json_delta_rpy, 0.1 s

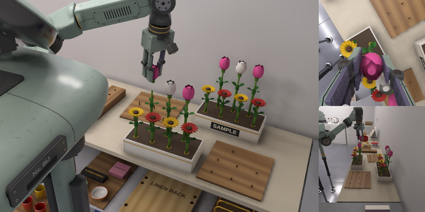R 634 -107 286, 9 12 -99, 83 -55 1, 31. Base. Camera -278 -447 799, 79 27 -55, 35 -94 4

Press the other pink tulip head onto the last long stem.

{"arm": {"position": {"x": -1.3, "y": -0.3, "z": -0.8}, "grip": 0.24}}
